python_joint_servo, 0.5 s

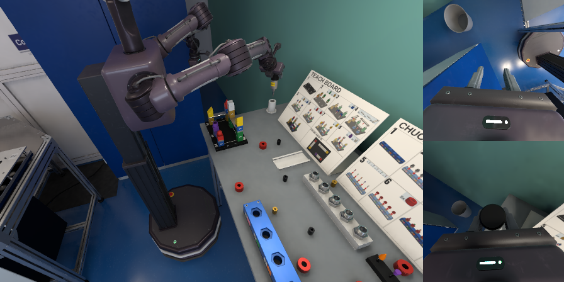R joints 104 -3 -116 58 -34 4 -56, 703 152 219, 55 44 -71, 63 -78 0, 41. L joints 114 3 107 108 65 18 -48, 323 534 142, -1 0 -100, -43 -90 0, 46. Torso joints 795. Base. Camera 180 -795 707, 10 74 -66, 97 -22 -11
right.servo_j([1.823, -0.056, -2.027, 1.013, -0.585, 0.068, -0.977])
right.gripper.move(0.041)
left.servo_j([1.995, 0.059, 1.862, 1.892, 1.134, 0.309, -0.835])
left.gripper.move(0.046)
torso.move(0.795)
base.move(0.000, 0.000, 0.000)

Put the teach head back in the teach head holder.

right.servo_j([1.814, -0.049, -2.031, 1.027, -0.576, 0.054, -0.978])
right.gripper.move(0.001)
left.servo_j([1.995, 0.059, 1.861, 1.893, 1.134, 0.309, -0.835])
